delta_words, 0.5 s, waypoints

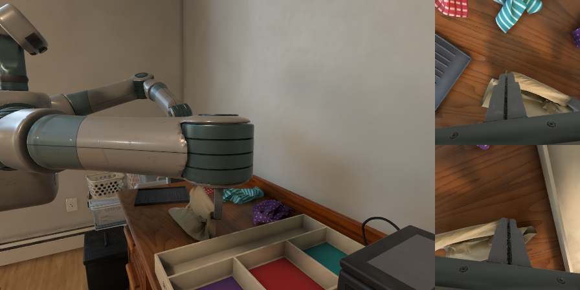R 8 351 729, -1 99 13, 2 13 -99, 3. L -76 310 900, 22 98 0, 83 -18 -52, 2. Base. Camera 423, 0 18 98, 100 -2 0

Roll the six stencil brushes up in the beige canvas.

R left 23 up 8 near 14 cw 4 open 2 L left 38 up 13 near 22 tipaway 1 ccw 7 tipright 3 close 1
